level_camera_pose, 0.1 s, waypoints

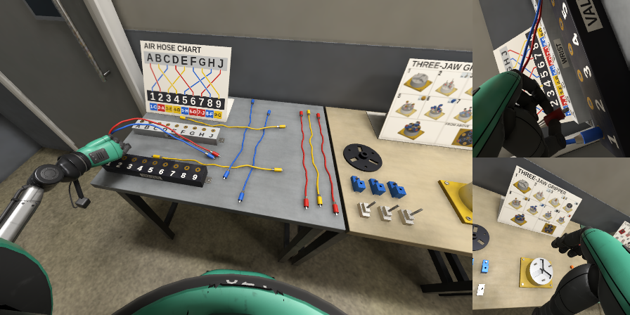R 522 59 153, 0 100 1, 58 -1 82, 96, tips 15 -12 123, 21 106 124, 4 106 125, -13 107 122, -28 104 102. L -413 456 416, -35 46 82, -92 0 -40, 3, tips 20 -33 107, 18 -57 108, 7 -45 62, -10 -44 56, -22 -42 51. Base. Head 5 48. Camera 551, 0 78 63, 100 0 0
R630515288500600501558499582096t500500500i500500500m500500500r500500500l500500500 L397614354465546582408500460003t500500500i500500500m500500500r500500500l500500500 B500500500 E500500

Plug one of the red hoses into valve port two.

R630515288500600500557500582096 L397617354461531587408496460001t500488494i502511494 B500500501
